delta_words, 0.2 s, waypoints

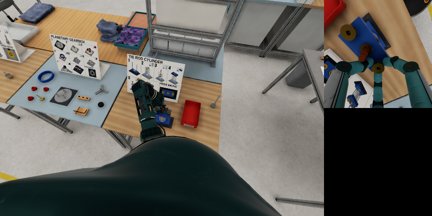R -36 762 427, 1 100 0, -99 0 -17, 24, tips 0 -20 152, 18 10 153, -18 10 152. Base. Camera 1720, 0 87 50, 100 0 0

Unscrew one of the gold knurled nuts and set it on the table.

R right 0 close 18t500515493i480489489m519489489
